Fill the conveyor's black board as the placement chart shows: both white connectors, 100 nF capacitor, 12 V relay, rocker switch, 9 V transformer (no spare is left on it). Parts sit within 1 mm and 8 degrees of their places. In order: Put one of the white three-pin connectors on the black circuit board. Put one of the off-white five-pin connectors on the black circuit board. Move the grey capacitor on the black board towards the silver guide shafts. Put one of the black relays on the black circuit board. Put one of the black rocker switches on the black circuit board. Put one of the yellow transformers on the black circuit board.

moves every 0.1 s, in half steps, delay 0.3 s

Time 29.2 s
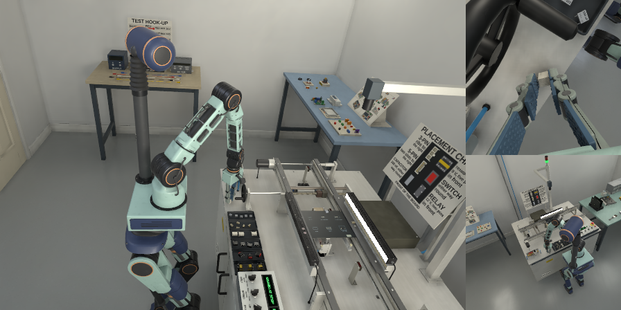C532 R524765570497600500435498424019e507613541

R500500500500576500500
R500500500500578500500
R499500498500578500500
R500500500500576500500
R500500500500576500500
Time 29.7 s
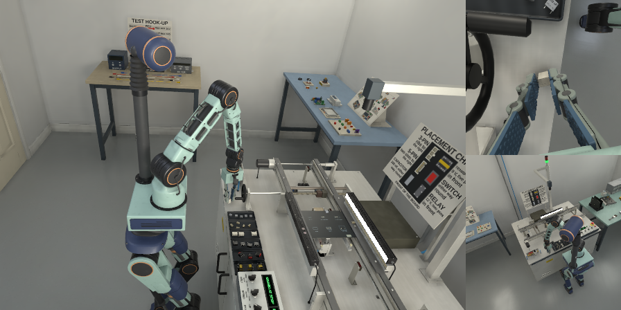C532 R523765570498600501407499462019e503613545

R500500500500576500500
R502500499500576500500
R502500499500572500500
R500502500500556500500
R497504499500538500500e490504514
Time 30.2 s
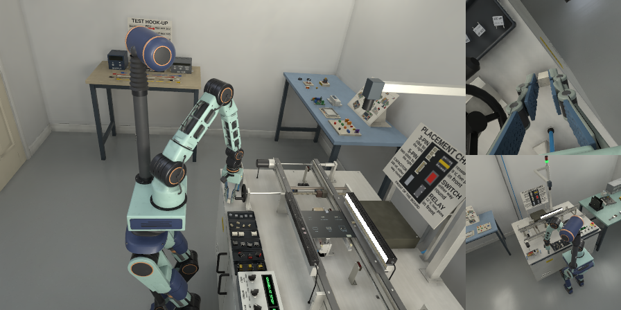C532 R522765570500600502406499535019e499612549

R499504498500518500500
hold
hold
hold
R500500500500500500519
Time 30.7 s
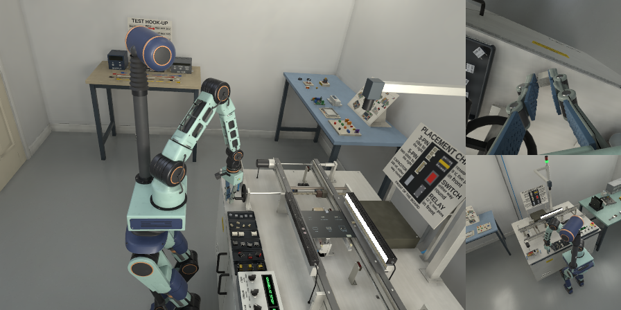C532 R522766570500600502431499573019e496613552

hold
hold
hold
hold
hold
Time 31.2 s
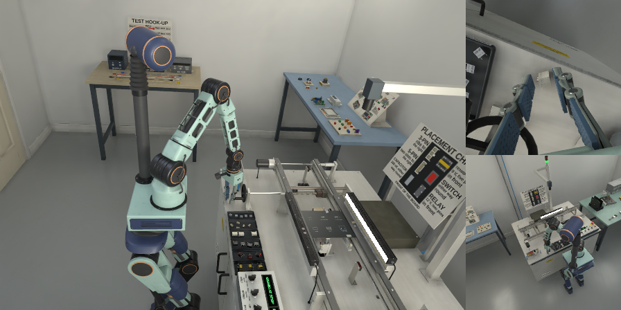C532 R522766570500600502431499573037e496613552

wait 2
R501488502
R499476503
R495468504497494497500
R487470505491486493500
R483488506478468486500
R484508508468454481503
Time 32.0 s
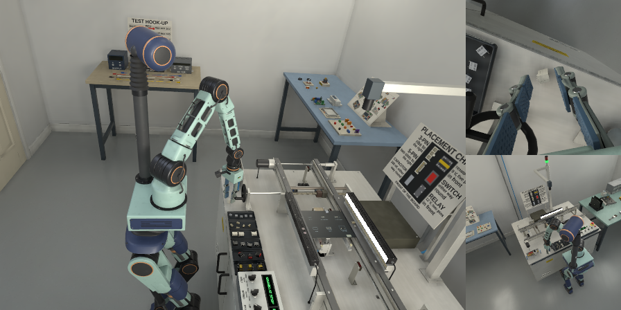C532 R522762571501600502431499572038e495611551

R484516510461446480500
R488516508459444480496
R492514507456446483500
R498510505454448489493
R499508504451448492500e423570552
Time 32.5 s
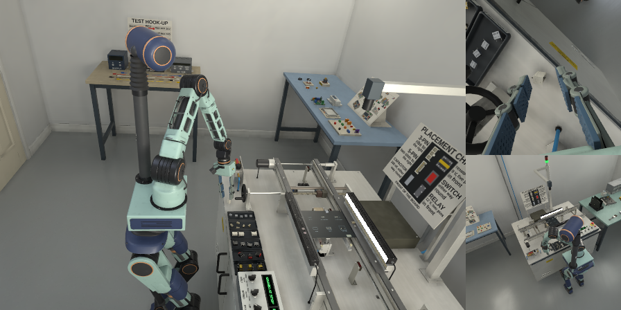C532 R518762572521595478410527533039e468617569

R501506504447452493500
R498504507446454496500
R497504510445458500500
R495502510442462503500
R493502511440464504500
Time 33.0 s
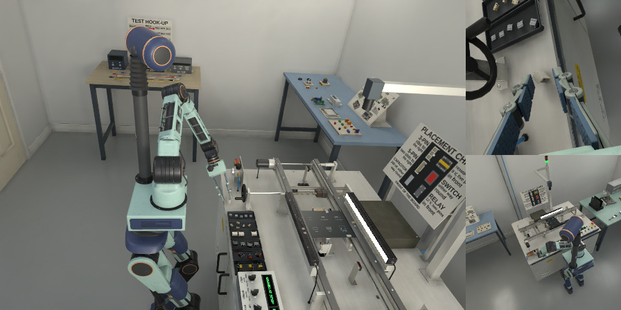C532 R518763573542578454409536479032e451632581

R493504511443468505500
R494506508449476507500
R504514499467486507500
R512522485485492505500e501536508
R513520483
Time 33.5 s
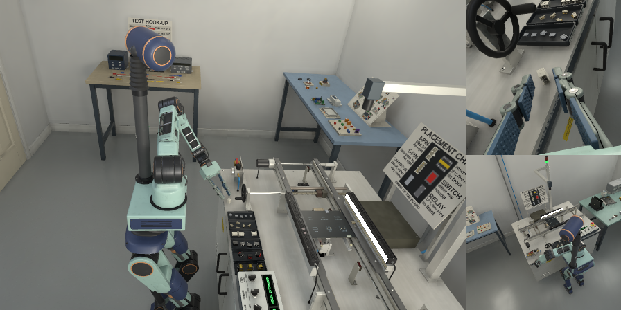C532 R517763576559547434424504435032e445656590

R511514488
hold
hold
R500500500
hold
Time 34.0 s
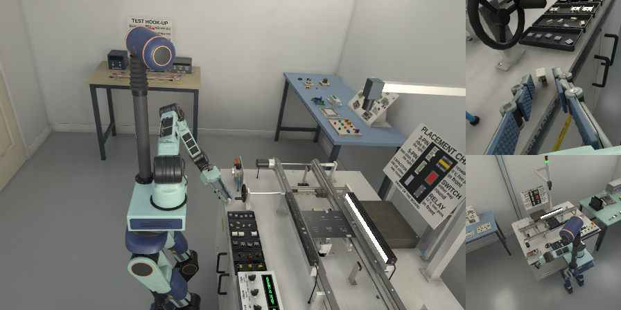C532 R520767573560544433426498432032e446661591

R500500500500500500490
R502502499
R504502499
hold
hold
hold
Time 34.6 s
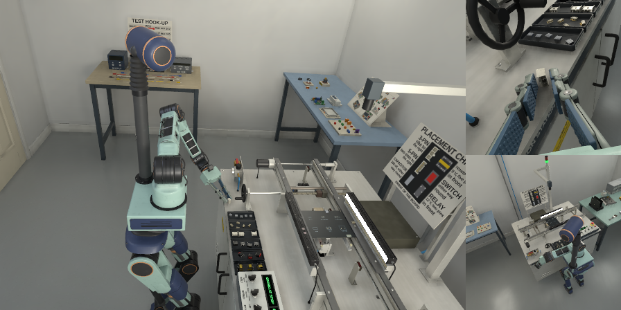C532 R520768573560544433426498432022e446661591

hold
hold
R499500498500500500486
hold
R500500500
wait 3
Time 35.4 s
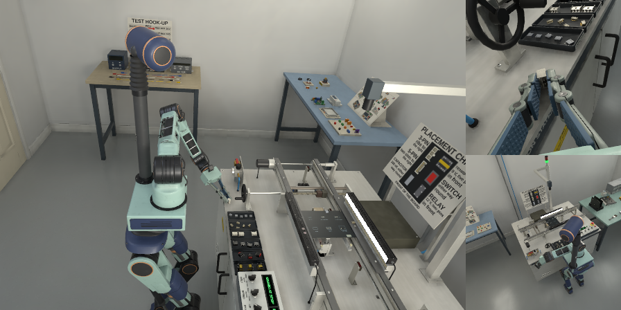C532 R520768573560544433426498432012e446661591

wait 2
Re515496501
Re545486501
Re561480500
Re567482498
Re573488496
Re576490493
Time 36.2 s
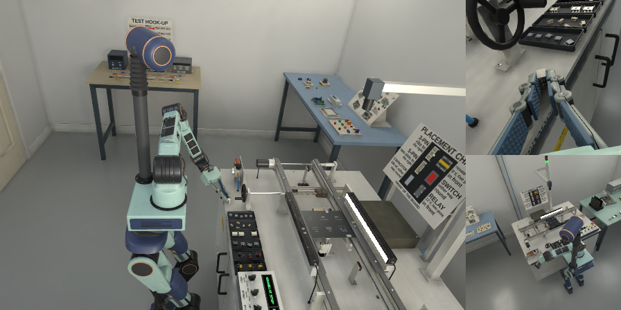C532 R520768573560544433426498432012e454659591

Re593490489
Re587498487
R500494500e557498489
R501486502e526488491
R502468499
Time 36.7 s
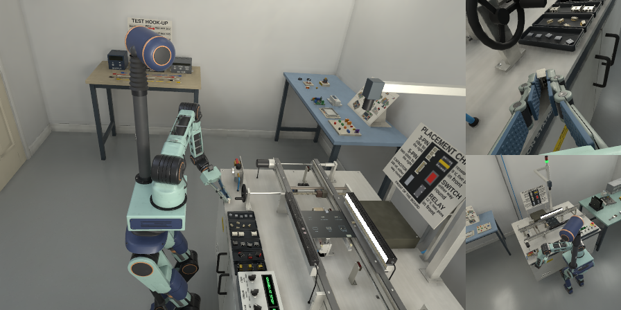C532 R520768573560544433426498432012e473656589

R507448495
R513428487
R520412478502502499500
R524404473509504495500
R529402469518508492500
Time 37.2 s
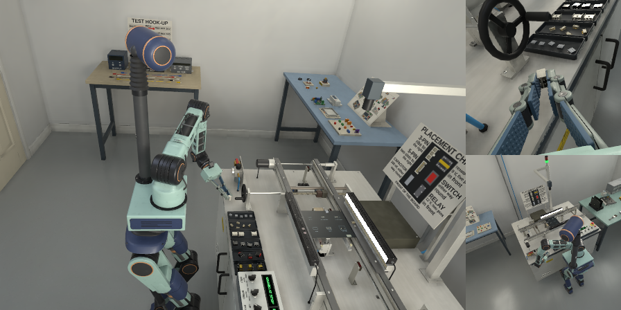C532 R521759573560544434427498432012e477645585

R533404467528512488500
R535406467536514488500
R537408466540516486500
R538410464542518486500
R542414462542522486500
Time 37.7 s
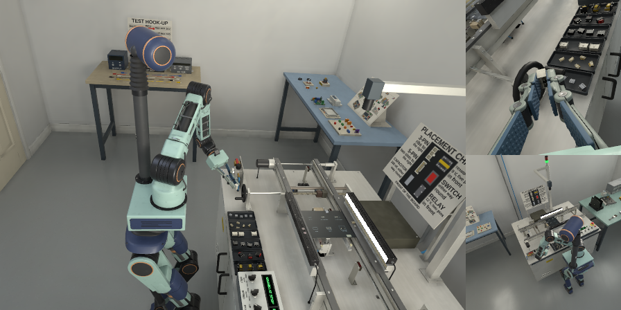C532 R529733565560552439423515438012e478616566

R550416461542524486500
R560424458544524487500
R569434455546526486500
R580450455544528487500
R591468458545528489500
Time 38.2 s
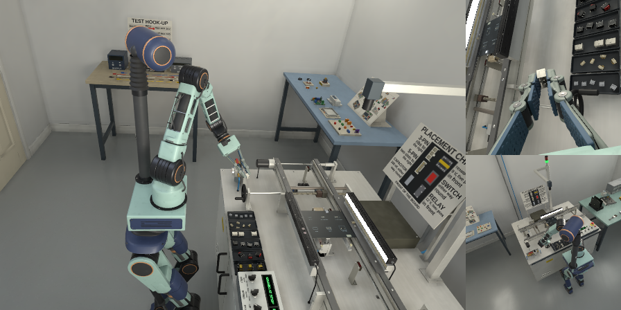C532 R539711555557566451418543463012e474598542

R598488460545528491500
R601504461544528493500
R601516467542528494500
R598524472539528495500
R595528474537528498500
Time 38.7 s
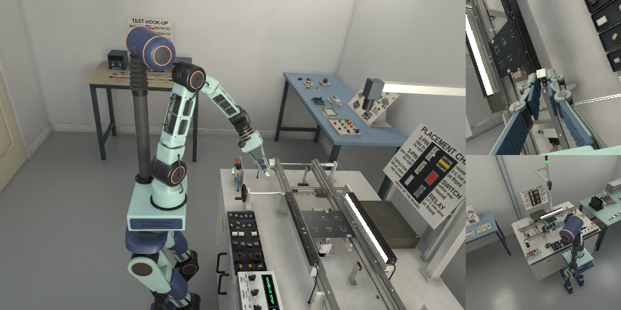C532 R564700543553579469420558512012e475591522

R593536474537528498500
R593544474537528498500
R591548477536528500500
R592550479539530501500
R591548477539532503500
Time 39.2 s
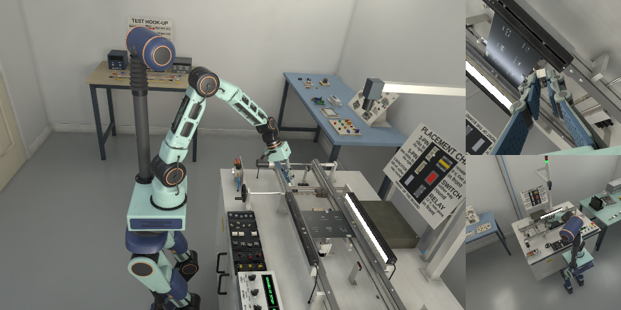C532 R591708535548586485430548553012e492597523

R593548474539536503500
R593548476537542504500
R595540475537550504500
R598530477535556503500
R593520476526548502500
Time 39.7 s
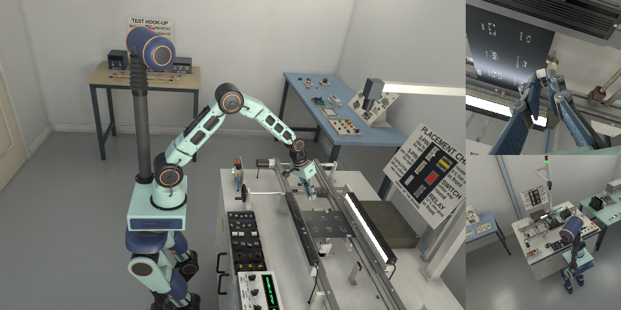C532 R616720528544590501453522585012e516610514

R583512478513528500500
R557518482506512498500
R527536493
R509538501
R503528503
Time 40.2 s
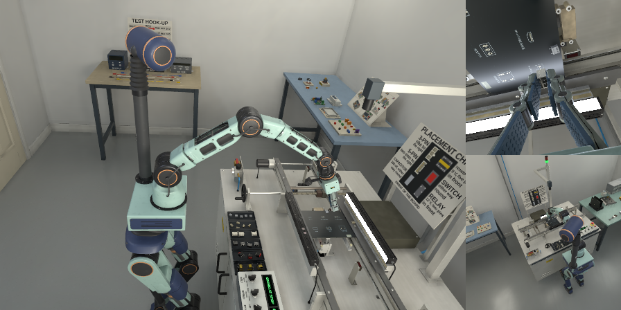C532 R641726521543590505489500599012e532628511

R499514503
hold
hold
R501508504
R505514507
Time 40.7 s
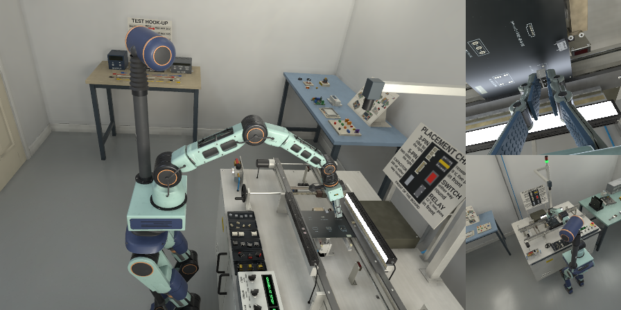C532 R643733520544590505489500599012e534631511

R504512505
hold
hold
hold
hold
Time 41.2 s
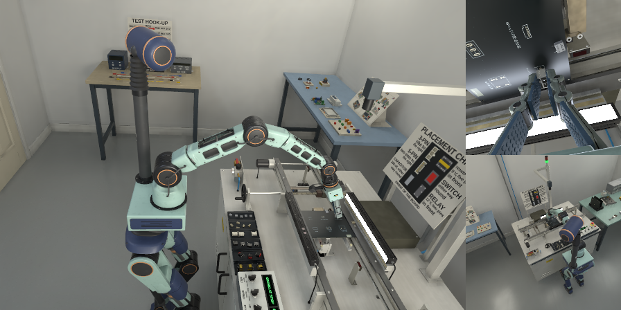C532 R644734521544590505489500599012e535633511

R500506500
R501510502
R500500500
hold
hold
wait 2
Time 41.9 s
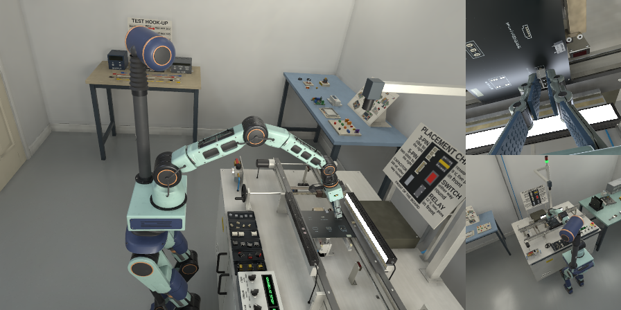C532 R644734521544590505489500599012e535633511

hold
hold
R499502498
hold
R497502499
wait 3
R499502498
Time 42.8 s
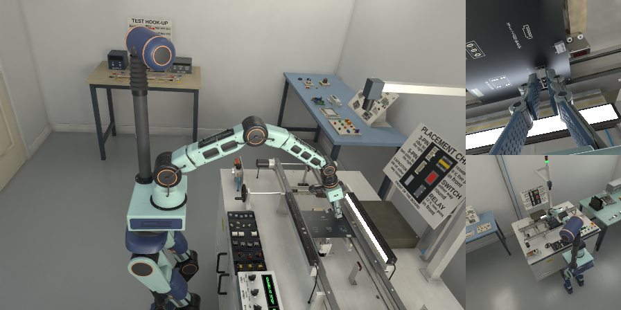C532 R643734521544590505489499599012e535633511

hold
hold
R500502500
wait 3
R500502500
R500504500
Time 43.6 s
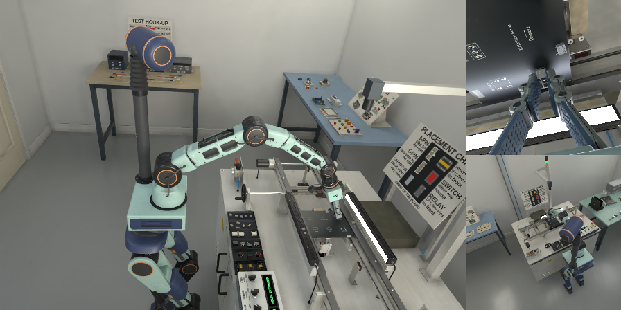C532 R643735521544590505489500599012e535633511

R500506500
hold
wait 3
R500502500500500500514
R500502500500500500509
hold
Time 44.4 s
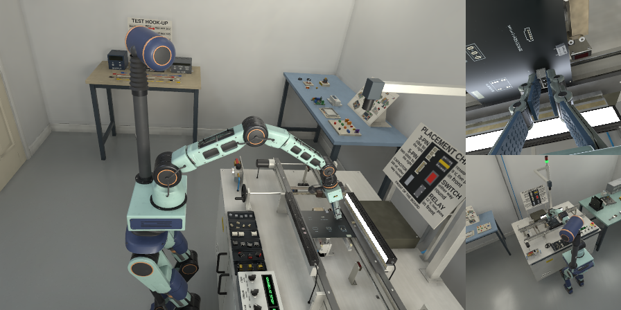C532 R643735521544590505489499599012e535633511

hold
hold
hold
R500490500
R498478501
R488460502
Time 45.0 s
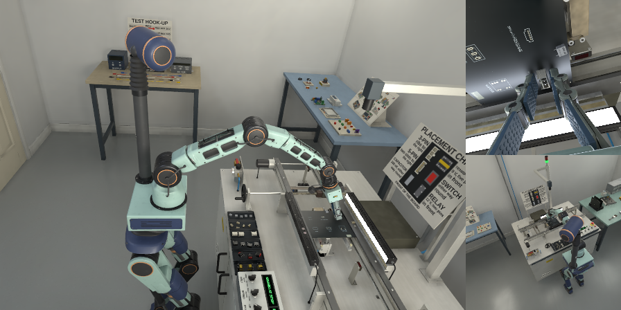C532 R643735521544590505489499599021e535633511

R473448503499496503500
R448446508489476506500
R427454508478456510500
R419466509472442512500
R417476510471432514505
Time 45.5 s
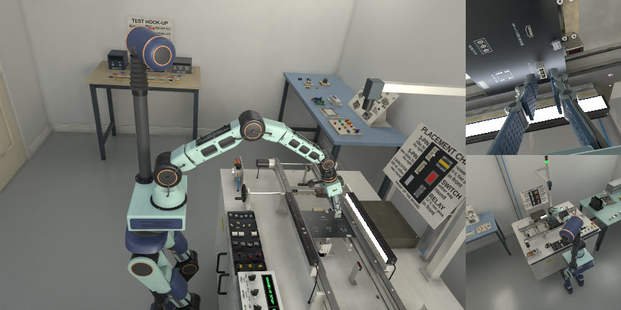C532 R639726522543590505486501599021e531627511

R413478505472430516500
R406472505472428518500
R397472508475428519500
R389476511477426519500
R387484510481426519500
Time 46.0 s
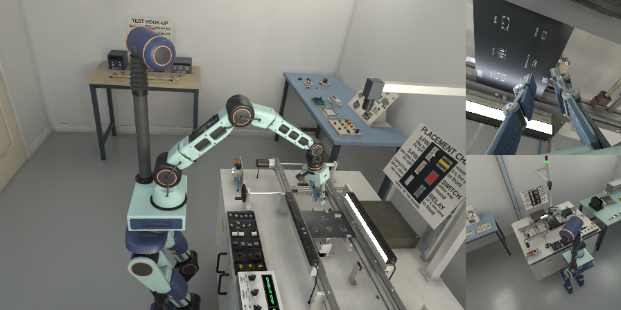C532 R616717523530595503433519572026e519612508

R389494509484426520500
R394510507484426522504
R401528509486426522500
R408548511490428520500
R415562510492430520500
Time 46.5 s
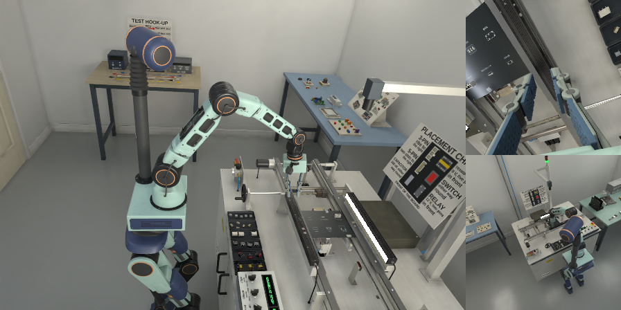C532 R584713525512599499401512501027e502600504

R425576511495432521500
R438586511496438520500
R443596511498446518500
R447596512500458513503
R451588513501474508500
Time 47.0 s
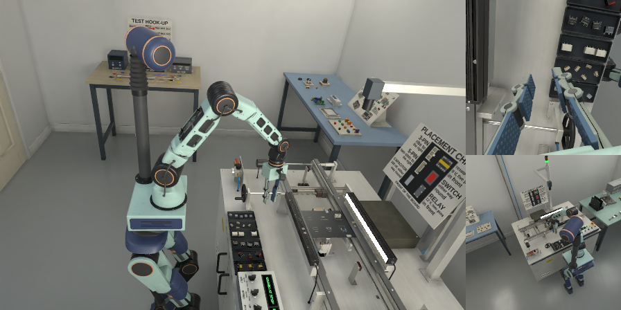C532 R562731528496600494421493440030e506602502

R462576511501488504497
R473564507
R482552502
R490536497
R495522498
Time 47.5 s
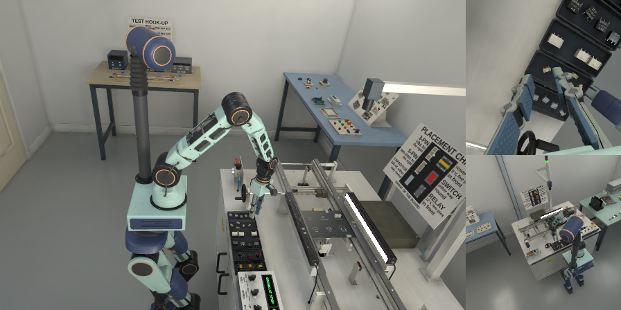C532 R551754531490599492437488423028e518611505

R499510498
hold
hold
hold
R498510501500500500495
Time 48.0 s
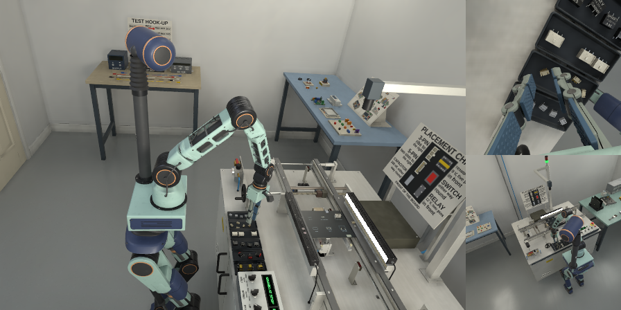C532 R549760530491599492437488424028e521614507

R497520499500502500493
R497522499
R497514499
hold
R500502500
hold
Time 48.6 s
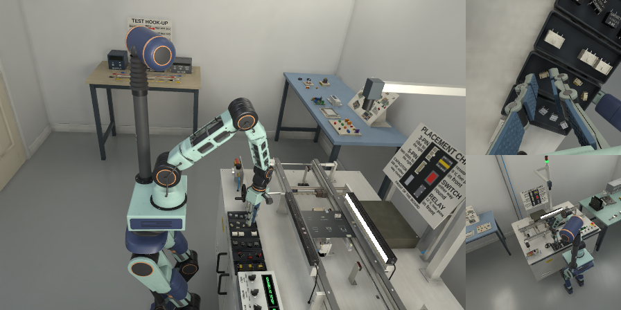C532 R549764530490599493436488424021e523616508

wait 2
R500502500
R500506500
R499508498
R497506499
R497506499
R497508499
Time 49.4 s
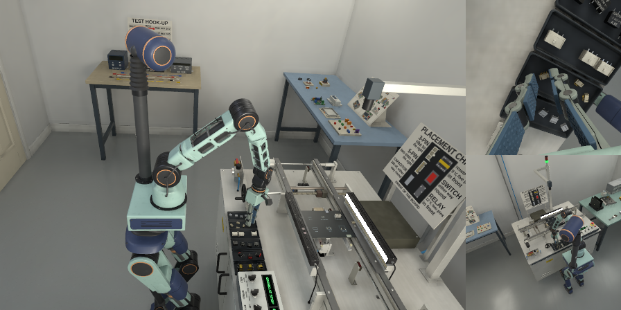C532 R549765530491599492436488424021e523616508

R500508500
R500506500
R500504500
hold
hold
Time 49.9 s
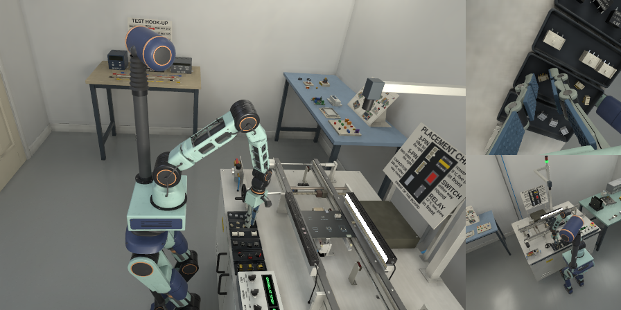C532 R548767530491599492436488424021e524618509

R498502501500500500490
hold
hold
hold
hold
R502500499500500500495
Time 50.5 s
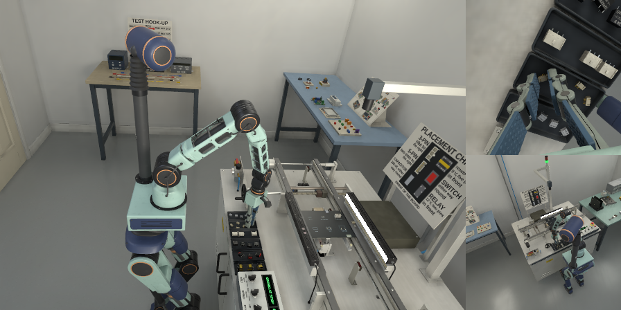C532 R548767530491599492436488424015e524618509

R502500499500500500504
hold
hold
R501490502
R499478503
R497456503
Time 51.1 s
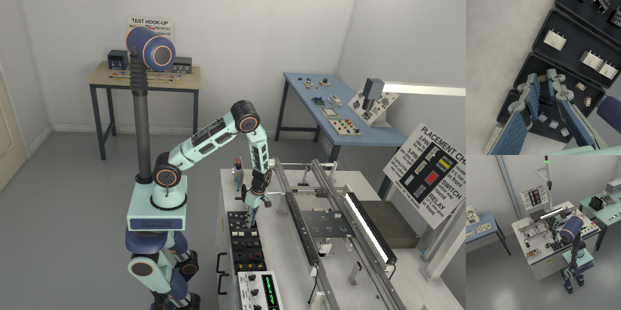C532 R548767530491599492436488424014e524618509

R493440509
R479424524500500500500
R462418543
R454420550503500497500
R449424554505500496500
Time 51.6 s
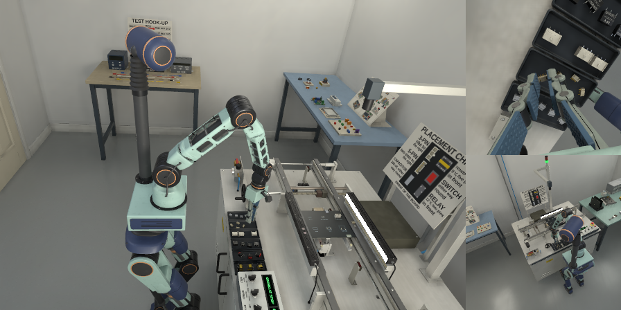C532 R548758531491599493436489424014e519612507

R446428557506500498500
R443438562506500498500
R445466572506498498500
R451500578508498497500
R462538581508498497500
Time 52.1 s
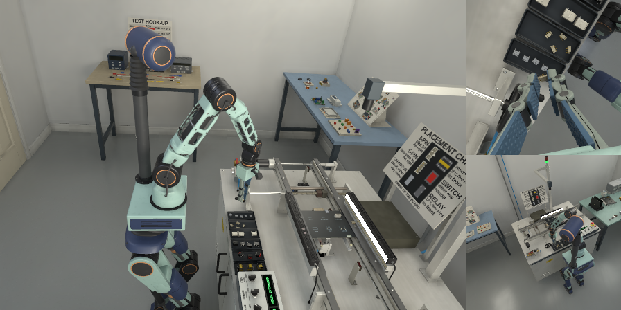C532 R534735546495600496436494424014e495596509

R473568575505498496500
R483584567505500496500
R489586559505500496500
R492580545
R496572531
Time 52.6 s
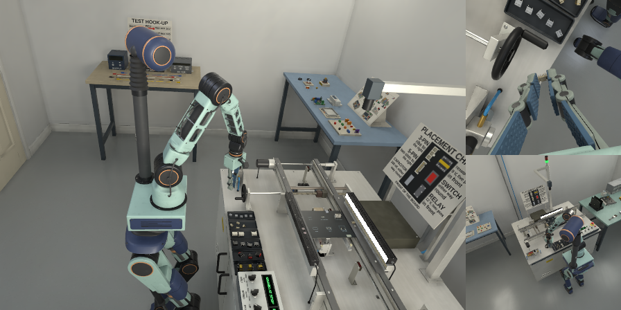C532 R523742566498600500437499422014e501601523

R498562518
R501552508
R501536504
R502520499
R501508497
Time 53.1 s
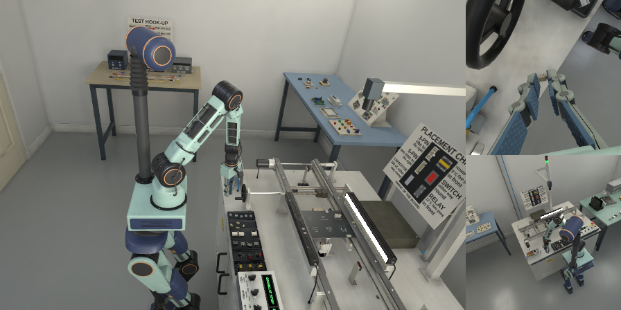C532 R521762576499600502437501422014e509613539

hold
hold
hold
R500504500
R501506502
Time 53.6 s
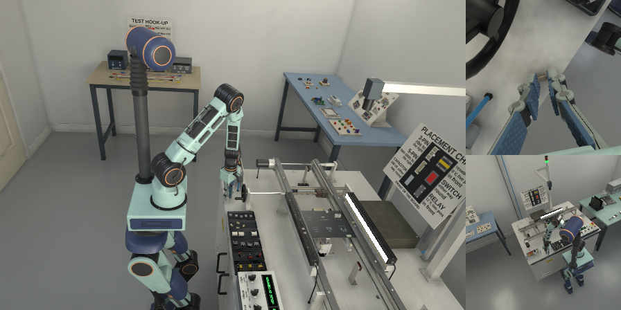C532 R522766576500600502437502423014e509615541

R501506502
R500506500
R500506500
R502506499
R500500500
hold
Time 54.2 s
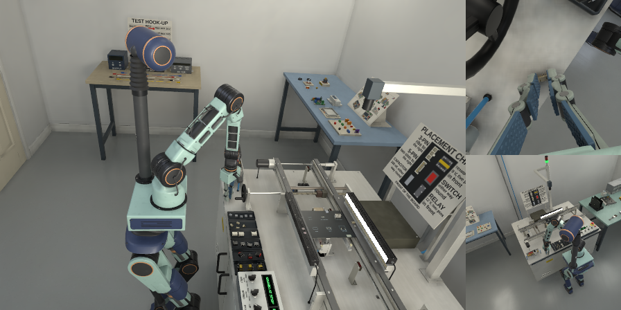C532 R522768576500600502437502422014e510616542

hold
hold
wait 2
R500500500500500500518
hold
hold
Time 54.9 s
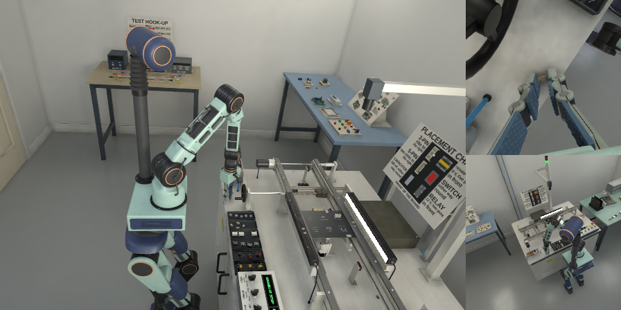C532 R522768576500600502437502423014e510616543

hold
hold
hold
R502496499499500498500
R503492501496500495500
R499494503489500487500
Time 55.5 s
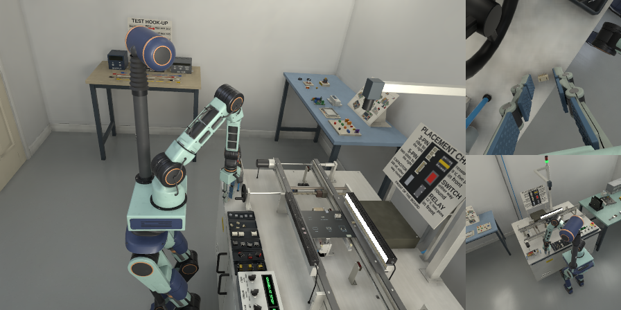C532 R522768576500600502437502423033e510616543

R493498505479500477500
R492500507470500468500e399510599
R494500508465500461500e392528603
R496500508463500456500e391544601
R496500506463500454500
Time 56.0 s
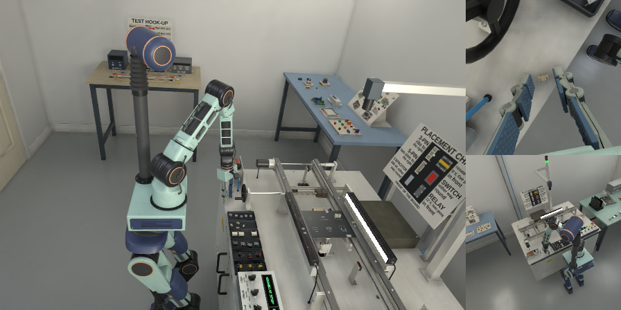C532 R521767576515598488437500422033e495616557

R494502506460500452500
R493504505461502454500
R495504504463502454500
R495504504463500454500
R495504504462500456500
